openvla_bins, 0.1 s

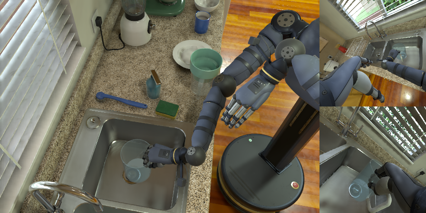R -42 232 1162, -36 46 81, -90 -41 -17, 0, tips 17 41 123, 21 55 125, 5 49 125, -12 51 121, -27 64 109. L 243 10 895, -1 58 82, 82 -46 34, 96, tips 15 12 123, 21 -106 124, 4 -106 125, -13 -107 122, -28 -104 102. Camera 2028, 1 -58 -81

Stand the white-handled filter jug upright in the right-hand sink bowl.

128 130 131 128 128 128 0 128 128 128 128 128 128 128 128 128 128 128 128 128 128 128 128 130 131 128 128 128 255 128 128 128 128 128 128 128 128 128 128 128 128 128 128 128
